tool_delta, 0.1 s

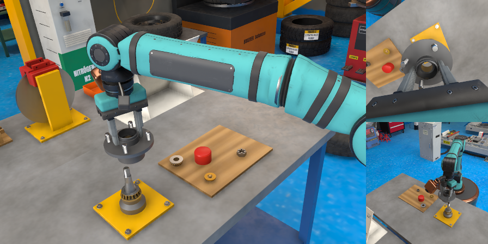R -168 461 721, 0 100 0, -87 0 -49, 52. Camera 689, -4 51 86, 100 7 0

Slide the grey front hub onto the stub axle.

R506521507500500500490
